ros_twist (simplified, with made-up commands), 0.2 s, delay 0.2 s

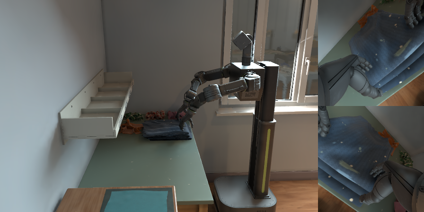R 484 -108 81, -21 0 -98, 98 0 -21, 60, tips 13 3 104, 18 75 106, 3 76 105, -11 76 102, -23 77 91. L 474 73 81, -21 0 -98, -98 0 21, 60, tips 13 -3 105, 18 -76 105, 4 -75 105, -10 -77 102, -23 -77 91. Base. Camera 672 1969 867, 0 -95 -31, -100 1 -2

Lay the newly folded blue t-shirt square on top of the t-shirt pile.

right_twist: {linear: {x: 0.000, y: -0.003, z: -0.019}, angular: {x: 0.00, y: 0.01, z: 0.04}}
right_gripper: {position: 0.060}
right_thumb: {thumb_x: 0.000, thumb_y: 0.000, thumb_z: 0.000}
right_index: {index_x: 0.000, index_y: 0.000, index_z: 0.000}
right_middle: {middle_x: 0.000, middle_y: 0.000, middle_z: 0.000}
right_ring: {ring_x: 0.000, ring_y: 0.000, ring_z: 0.000}
right_little: {little_x: 0.000, little_y: 0.000, little_z: 0.000}
left_twist: {linear: {x: -0.002, y: 0.002, z: -0.018}, angular: {x: 0.00, y: 0.00, z: 0.04}}
left_gripper: {position: 0.060}
left_thumb: {thumb_x: 0.000, thumb_y: 0.000, thumb_z: 0.000}
left_index: {index_x: 0.000, index_y: 0.000, index_z: 0.000}
left_middle: {middle_x: 0.000, middle_y: 0.000, middle_z: 0.000}
left_ring: {ring_x: 0.000, ring_y: 0.000, ring_z: 0.000}
left_little: {little_x: 0.000, little_y: 0.000, little_z: 0.000}
cmd_vel: {linear: {x: 0.000, y: 0.000}, angular: {z: 0.00}}
